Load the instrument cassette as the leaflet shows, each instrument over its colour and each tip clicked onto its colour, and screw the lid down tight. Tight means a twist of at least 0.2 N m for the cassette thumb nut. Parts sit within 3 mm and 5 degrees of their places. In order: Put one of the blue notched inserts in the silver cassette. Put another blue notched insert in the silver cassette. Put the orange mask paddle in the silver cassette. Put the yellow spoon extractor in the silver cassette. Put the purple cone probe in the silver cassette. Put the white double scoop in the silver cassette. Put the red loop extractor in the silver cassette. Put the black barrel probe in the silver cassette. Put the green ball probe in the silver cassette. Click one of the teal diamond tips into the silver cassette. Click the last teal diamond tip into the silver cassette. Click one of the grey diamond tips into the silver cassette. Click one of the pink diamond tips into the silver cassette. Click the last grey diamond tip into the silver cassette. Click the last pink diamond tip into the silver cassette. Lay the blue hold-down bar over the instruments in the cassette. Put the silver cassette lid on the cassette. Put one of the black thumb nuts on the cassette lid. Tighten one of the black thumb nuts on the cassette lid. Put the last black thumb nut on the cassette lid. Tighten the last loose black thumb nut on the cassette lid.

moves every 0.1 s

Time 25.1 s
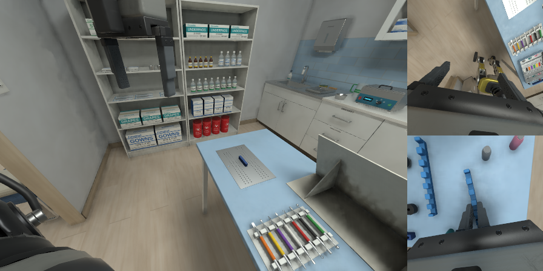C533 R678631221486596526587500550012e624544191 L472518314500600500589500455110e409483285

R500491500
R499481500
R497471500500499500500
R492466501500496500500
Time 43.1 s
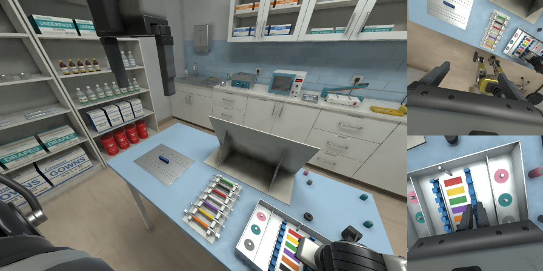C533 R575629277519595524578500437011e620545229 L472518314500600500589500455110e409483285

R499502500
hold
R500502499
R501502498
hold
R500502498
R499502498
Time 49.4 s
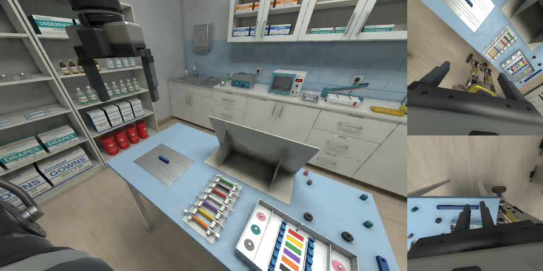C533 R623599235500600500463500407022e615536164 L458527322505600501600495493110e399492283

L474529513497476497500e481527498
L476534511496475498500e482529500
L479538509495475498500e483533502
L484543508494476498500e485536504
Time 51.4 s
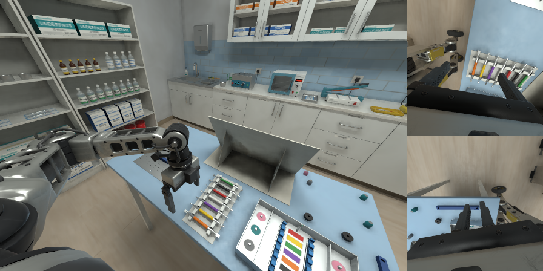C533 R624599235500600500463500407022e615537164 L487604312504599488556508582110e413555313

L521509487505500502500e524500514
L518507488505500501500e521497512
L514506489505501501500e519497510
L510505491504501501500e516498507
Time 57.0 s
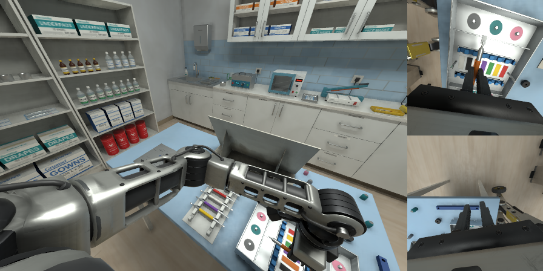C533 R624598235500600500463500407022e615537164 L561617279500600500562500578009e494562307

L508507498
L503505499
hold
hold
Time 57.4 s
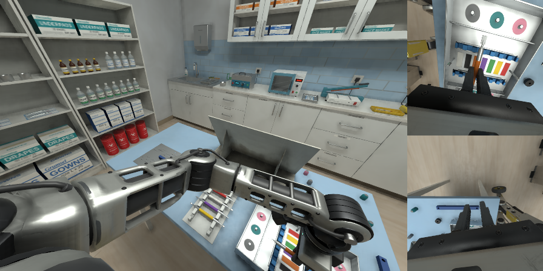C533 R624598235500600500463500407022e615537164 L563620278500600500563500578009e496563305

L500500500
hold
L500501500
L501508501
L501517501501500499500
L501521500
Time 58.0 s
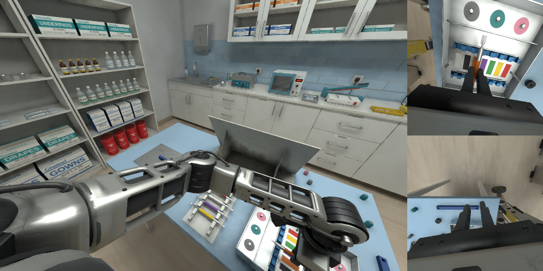C533 R624598235500600500463500407022e615537164 L564623278500600500563500578009e496564305

L500520500500500500500
L500515500
L500510500
L500505500
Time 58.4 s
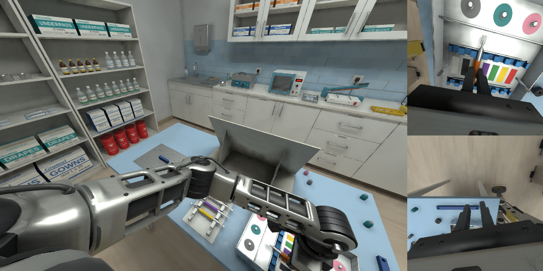C533 R624598235500600500463500407022e615537164 L564630278500600500563500578009e496567303

L500503500
hold
hold
L500500500
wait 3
L500500500500500500505
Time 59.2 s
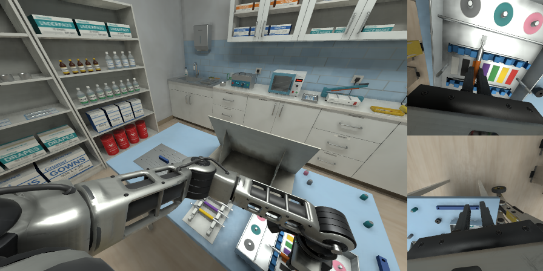C533 R624598235500600500463500407022e615537164 L564630278500600500563500578009e496567303

hold
hold
hold
hold
hold
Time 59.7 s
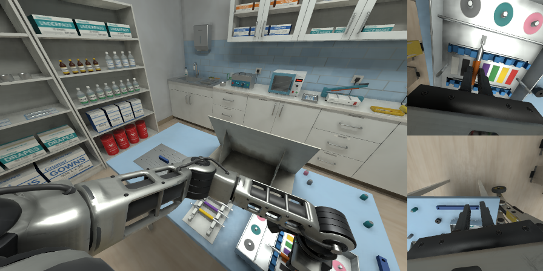C533 R624598235500600500463500407022e615537164 L564630278500600500563500578014e496567303

L500498500
L500491500
L499481500500500500510
L497472502
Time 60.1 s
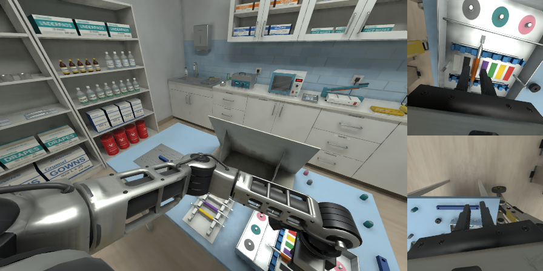C533 R624598235500600500463500407022e615537164 L563625278500600500563500578024e496565304

L492470505
L484477509
L473487514500499500500
L462494522500498500500
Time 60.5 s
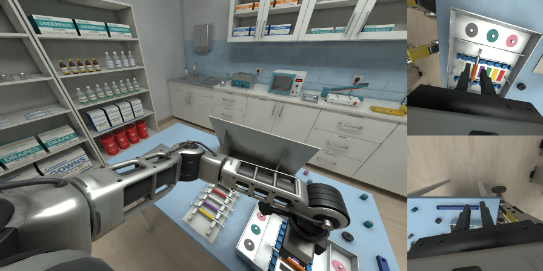C533 R624599235500600500463500407022e615537164 L554616283501600501562499578024e490561311

L453499526
L449500528500499501500
L447501529500498501500
L447501530
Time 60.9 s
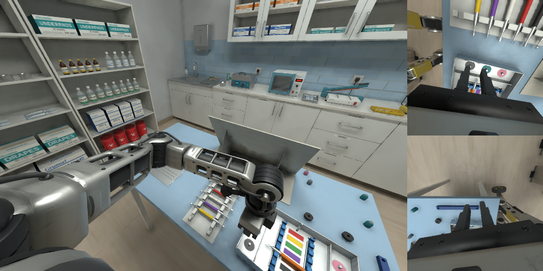C533 R624598235500600500463500407022e615537164 L532616296501600501560499580024e467560321

L447501529499498500500
L449502528
L453504525500499501500
L461507521500499501500
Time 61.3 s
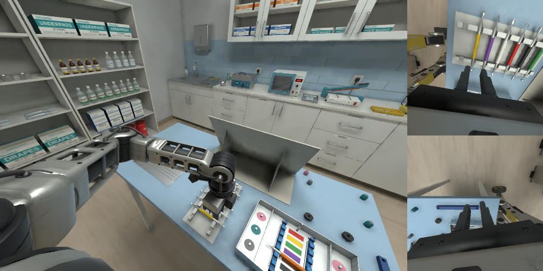C533 R624598235500600500463500407022e615537163 L511617307501600500558499581024e442557323

L471510516500499501500
L481511511
L489511507
L495508503
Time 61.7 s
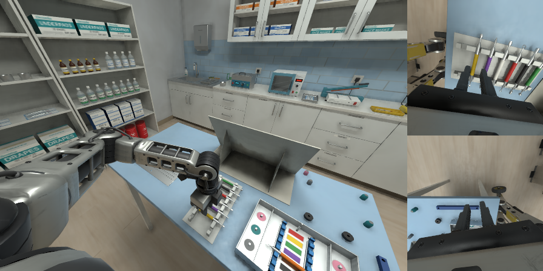C533 R624598235500600500463500407022e615537164 L503622312500600500558500582024e432557321

L499504501
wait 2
L500500500
hold
L500503500500499500500
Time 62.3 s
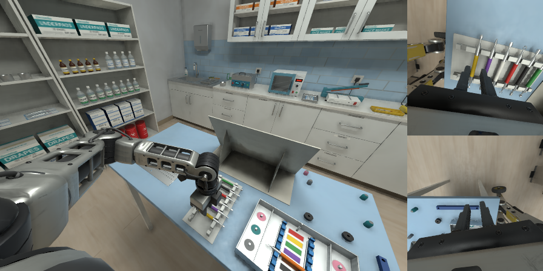C533 R624598235500600500463500407022e615537164 L503622312500600500558500582024e432557321

L499508499
L499513499
L499514499
L500513500
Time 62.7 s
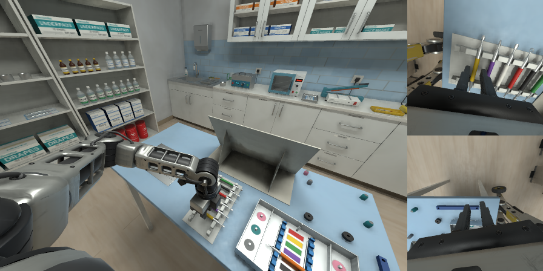C533 R624598235500600500463500407022e615537164 L503628311500600500557500582024e432559320

L500509500
L500506500
L500504500
hold
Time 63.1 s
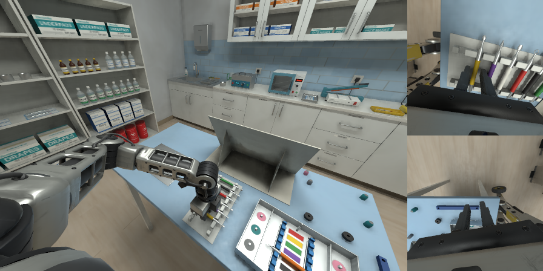C533 R624598235500600500463500407022e615537164 L503630311500600500557500582024e433561319

hold
L500500500500500500483
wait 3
L500500500500500500497
hold
hold
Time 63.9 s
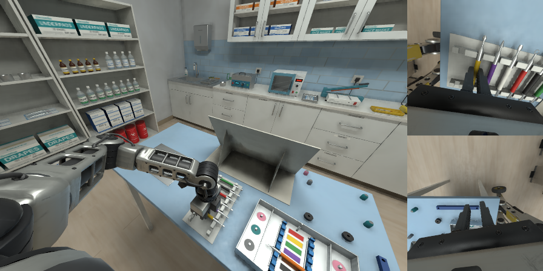C533 R624598235500600500463500407022e615537164 L503630312500600500557500582009e433561319

L500491500
L501481500
L503473500
L507470498
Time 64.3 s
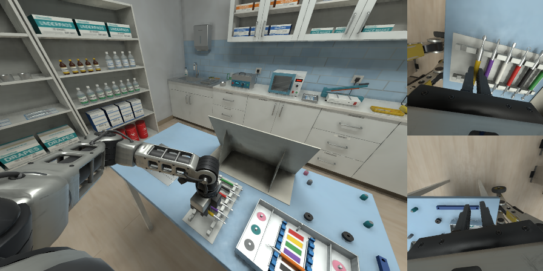C533 R624598235500600500463500407022e615537164 L504623311500600500557500582009e432558320

L517476495
L529485491500501500500
L543494488
L553498486500501500500
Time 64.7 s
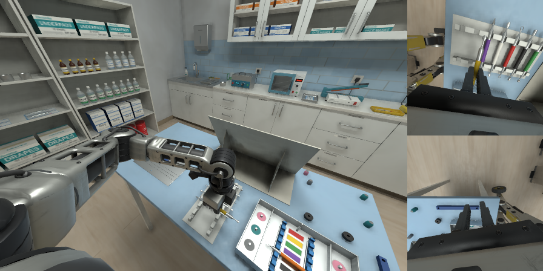C533 R624598235500600500463500407022e615537164 L516616308500600500558500582009e445558323

L558499484500502500500
L560499484
L560500483500502500500
L560500483
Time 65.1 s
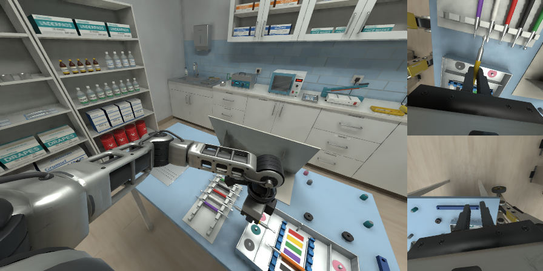C533 R624598235500600500463500407022e615537164 L541616301499600500560501580009e472559320

L559500484500502499500
L556501485
L549503487501502499500
L540505490
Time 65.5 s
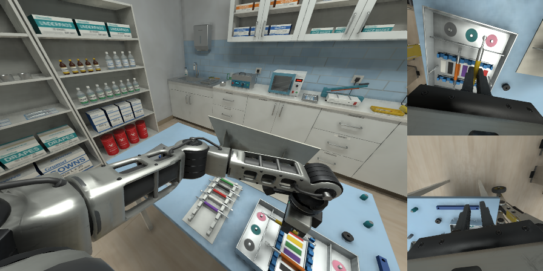C533 R624598235500600500463500407022e615537164 L565616294499600500562501579009e495558309

L529507494
L519508496
L509507499
L503505500
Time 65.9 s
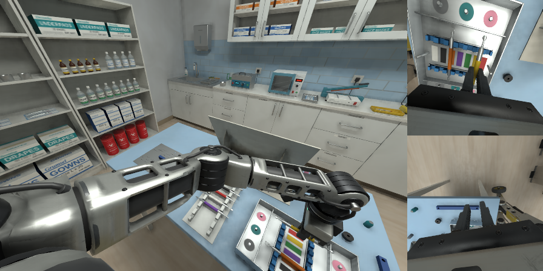C533 R624598235500600500463500407022e615537164 L574619292500600500562500578009e503558302

L501503500
hold
L500500500
hold
L500501500
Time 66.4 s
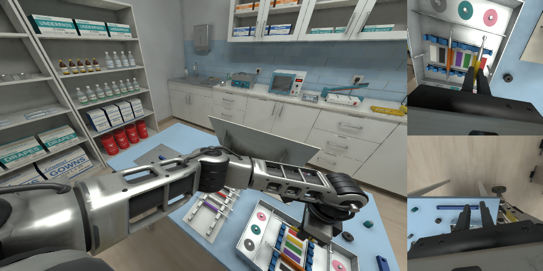C533 R624598235500600500463500407022e615537164 L574620292500600500562500578009e503558301

L500508500500501500500
L499516499
L499520499
L500520500
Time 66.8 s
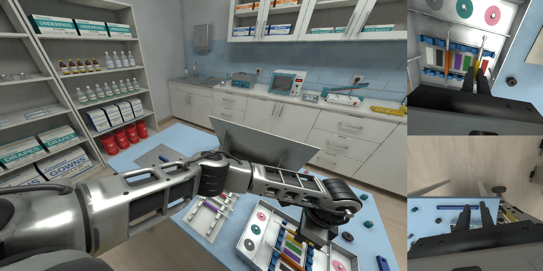C533 R624598235500600500463500407022e615537164 L574625291500600500563500578009e503561300

L500516500
L500510501
L500505500
L500503500
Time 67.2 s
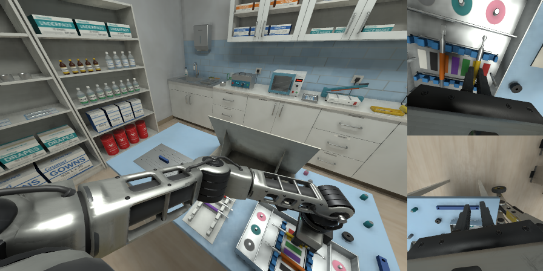C533 R624598235500600500463500407022e615537164 L574631291500600500563500578009e504563299

hold
hold
L500500500
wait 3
L500500500500500500505
hold
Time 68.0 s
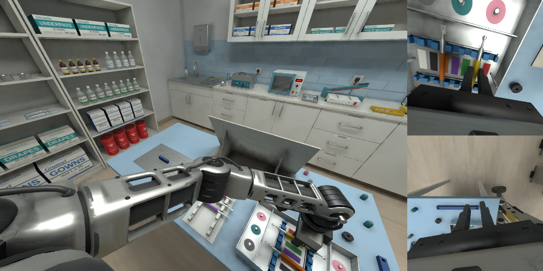C533 R624598235500600500463500407022e615537164 L574631291500600500563500578014e504563299

hold
hold
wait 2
L500497500
L500490500
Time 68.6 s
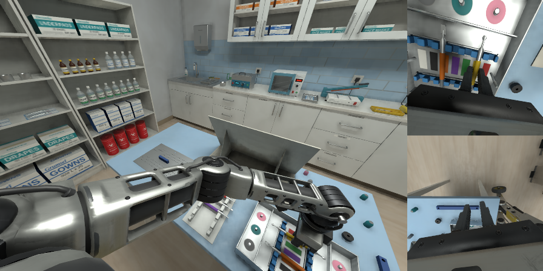C533 R624598235500600500463500407022e615537164 L574630291500600500563500578014e503563299

L499481501499500500510
L497472502
L491470504
L481477507500499500500
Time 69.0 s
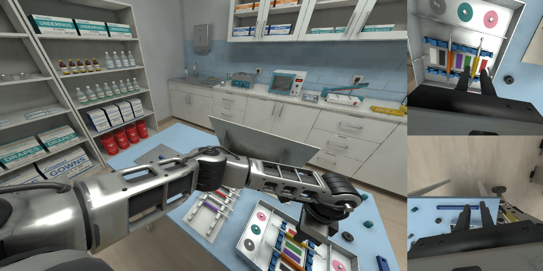C533 R624598235500600500463500407022e615537164 L572619292500600500563500578024e501558304

L469487512
L457495518500499500500
L449499521500498501500
L444500523500498501500
